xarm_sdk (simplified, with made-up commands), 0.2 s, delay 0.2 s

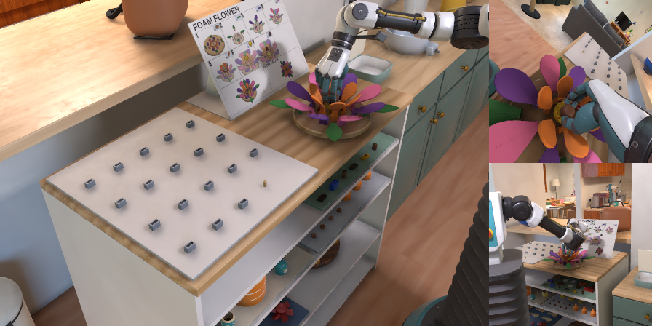R 447 -461 77, -1 -1 -100, 62 78 -1, 23, tips 15 27 124, 24 64 125, 6 65 125, -10 40 60, -21 39 54. Base. Camera 796 781 774, -6 -80 -59, -100 8 -2
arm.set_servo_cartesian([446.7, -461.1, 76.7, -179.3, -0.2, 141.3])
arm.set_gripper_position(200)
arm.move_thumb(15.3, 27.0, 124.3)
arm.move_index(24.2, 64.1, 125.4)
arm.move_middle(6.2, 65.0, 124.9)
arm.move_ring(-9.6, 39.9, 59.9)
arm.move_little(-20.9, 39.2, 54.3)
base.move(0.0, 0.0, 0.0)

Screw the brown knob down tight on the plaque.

arm.set_servo_cartesian([446.8, -461.0, 77.2, -180.0, 0.0, 102.1])
arm.set_gripper_position(70)
arm.move_thumb(17.4, 48.3, 117.8)
arm.move_index(22.6, 52.5, 121.5)
arm.move_middle(5.8, 55.0, 121.0)
arm.move_ring(-9.6, 40.9, 57.3)
arm.move_little(-20.9, 39.7, 52.3)
base.move(0.0, -0.1, 0.0)
